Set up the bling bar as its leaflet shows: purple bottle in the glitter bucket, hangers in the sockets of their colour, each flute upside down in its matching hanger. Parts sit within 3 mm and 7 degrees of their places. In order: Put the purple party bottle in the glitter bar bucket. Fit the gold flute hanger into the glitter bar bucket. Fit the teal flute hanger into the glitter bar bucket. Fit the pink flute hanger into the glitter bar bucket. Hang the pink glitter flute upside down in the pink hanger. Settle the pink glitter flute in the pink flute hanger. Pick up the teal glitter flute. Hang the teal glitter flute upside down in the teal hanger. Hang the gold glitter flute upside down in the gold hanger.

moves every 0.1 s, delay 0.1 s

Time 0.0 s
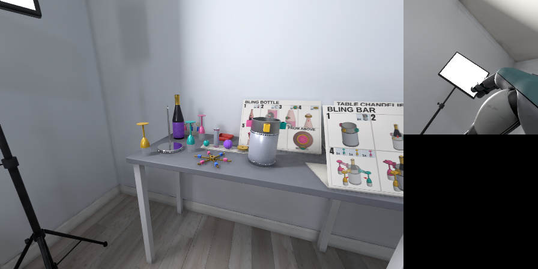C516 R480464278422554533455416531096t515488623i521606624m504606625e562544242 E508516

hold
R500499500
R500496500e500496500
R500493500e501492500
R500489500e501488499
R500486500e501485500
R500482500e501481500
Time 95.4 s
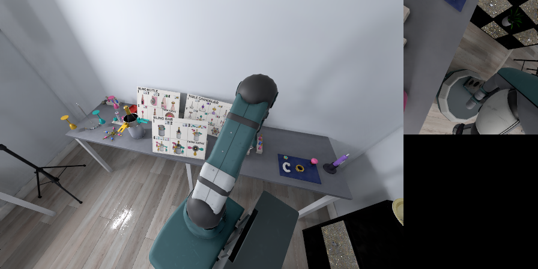C549 R557672383440578518558558442018t515524625i515570626m506543574e534553333 E448549

hold
hold
hold
hold
hold
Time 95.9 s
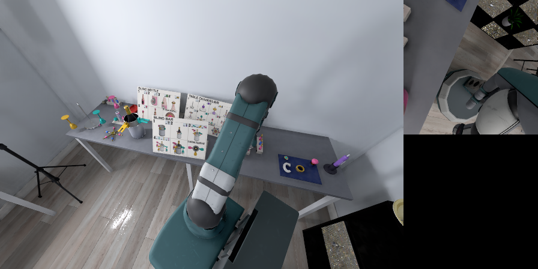C549 R557672383440578518558558442018t515524625i515570626m506543574e535553333 E448549

hold
R503504503503495500500t500498500i500501500
R506509508505490499500
R509514512508485499500i500501500
R512517516510481498500
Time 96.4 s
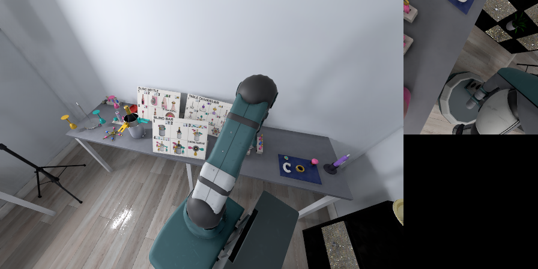C549 R558675385439577516563560451020t515523625i515571626m506543574e536555334 E448549

R514520518511478497500
R515522518512476495500
R515522519512475494500
R514522519511475493500
R514522520510475493500
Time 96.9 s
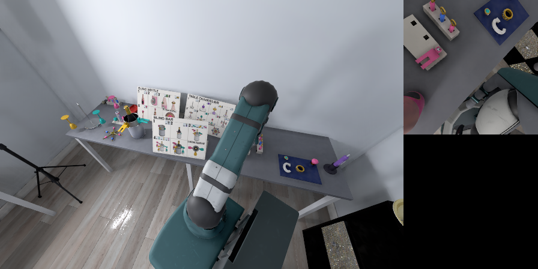C549 R566685394440580505579560492020t515522625i515571626m506543574e540563339 E448549

R514523519509475492500
R514522519509475491500
R514521519509476490500
R514521519508476489500
R514523518507476488500
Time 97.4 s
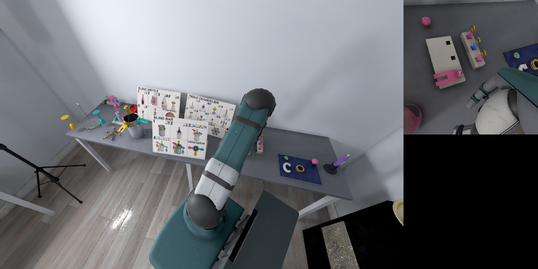C549 R573697403453588494581546536020t515522625i515571626m506543574e544572345 E448549

R513523517507475487500
R512522516506476486500
R512521516506476486500
R513522515505477485500
R513523515504477484500
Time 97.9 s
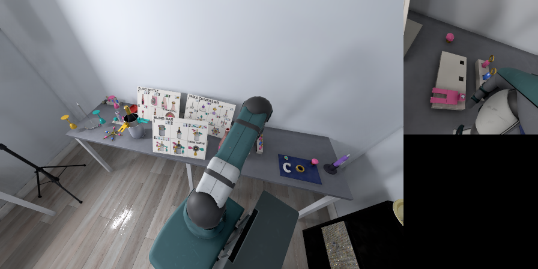C549 R581709411479597488565524572020t515522625i515571626m506543574e547583349 E448549

R513523515504479484500
R511520515504481485500
R509517512503483486500
R508515510502485487500
R508513509502488489500
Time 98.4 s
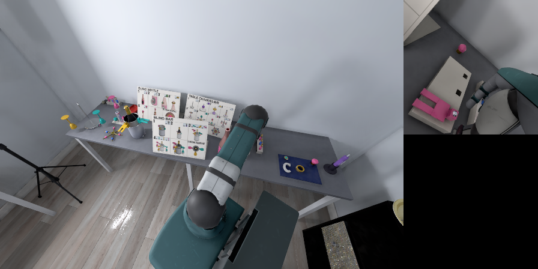C549 R588719418508599490540506591020t515522625i515571626m506543574e548594352 E448549

R506512508501490491500
R505509507501492492500
hold
R501501501
hold
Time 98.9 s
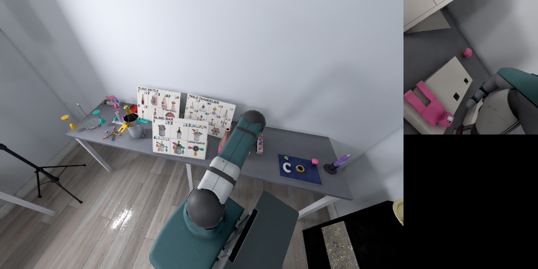C549 R591723421522597494528500596020t515522625i515571626m506543574e548599354 E448549

R500500500500500500500
R500502500
R500508500
R499515499
R499518499
R499518500
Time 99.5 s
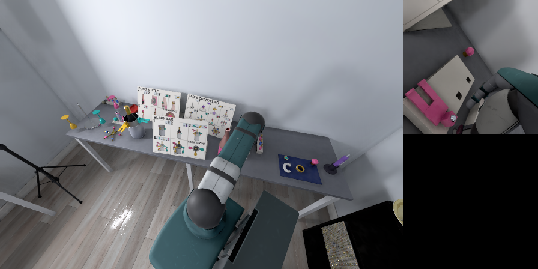C549 R591728421522597494528500596020t515522625i515571626m506543574e549604354 E448549

R499515501
R499511500
R500506500
hold
hold
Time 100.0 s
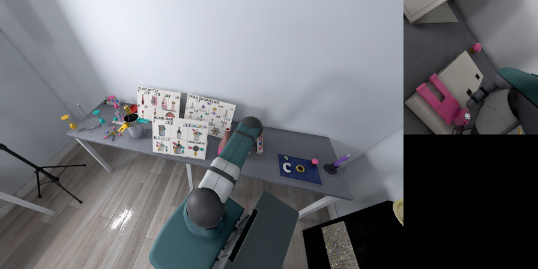C549 R591734421522597494527500596020t515522625i515571626m506543574e549608355 E448549

hold
R500500500t500506500i500494500
R500501500
Rt500506500i500494500
R500501500t500505500i500494500
R500501500t500505500i501494500
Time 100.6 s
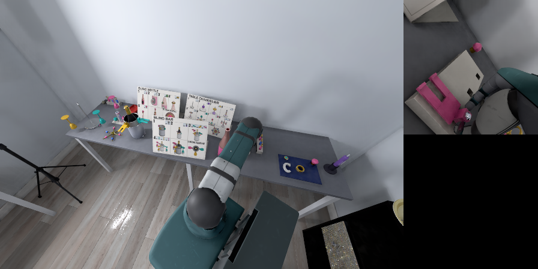C549 R591734421522597494527500596010t515529625i515564626m506543574e549609355 E448549

Rt500505500i501493500
R500501500t500505500i501493500
Rt500506498i500493498m500500499
Rt501513495i502487494m500500497
Rt502519493i503482492
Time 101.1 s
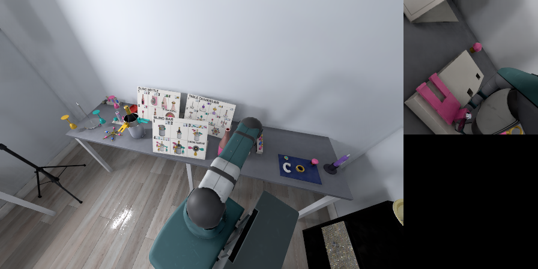C549 R591734421522597494527500596005t515531625i516560626m506544573e549609355 E448549

Rm500500497
Rt502519494m500500497
R499498500m500500497
R499487499m500500497
R498474499
R496460497m500500497
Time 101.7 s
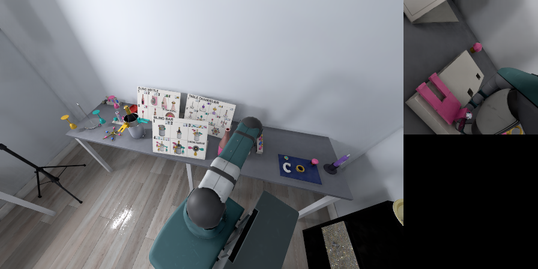C549 R591731421522597494527500596004t515532624i516559625m506544568e549604354 E448549

R493452493
R487447485500501501500
R481446476m500500497
R477447470
R476447468499501501500
